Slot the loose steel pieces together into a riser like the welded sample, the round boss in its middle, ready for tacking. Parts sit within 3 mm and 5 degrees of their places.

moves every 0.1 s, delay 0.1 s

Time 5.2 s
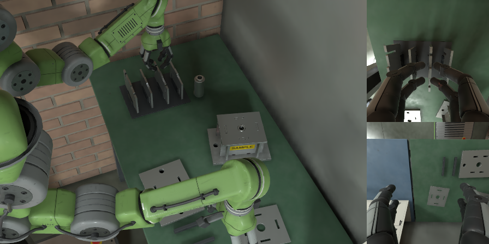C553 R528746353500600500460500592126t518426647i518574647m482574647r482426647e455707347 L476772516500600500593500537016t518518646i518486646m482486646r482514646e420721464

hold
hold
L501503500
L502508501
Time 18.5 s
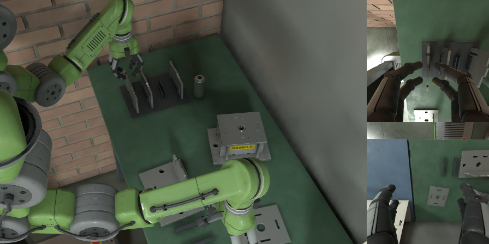C553 R527746353500600500460500592126t518426647i518574647m482574647r482426647e455707347 L452772506500600499593500537020t518518646i518482647m482482647r482518646e402727450

hold
L499503499
L499509499501500500500
L499518499
L499524500
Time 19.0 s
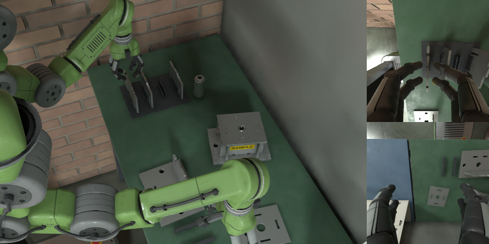C553 R527746353500600500460500592126t518426647i518574647m482574647r482426647e455707347 L452774506500600500593500537020t518518646i518482647m482482647r482518646e402728450

L499524500
L499520500
L499515499
L499510499
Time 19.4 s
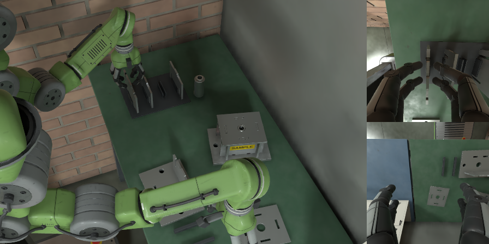C553 R527746353500600500460500592126t518426647i518574647m482574647r482426647e455707347 L452784506500600500593500537020t518518646i518482647m482482647r482518646e401731449

hold
L499501499
hold
hold
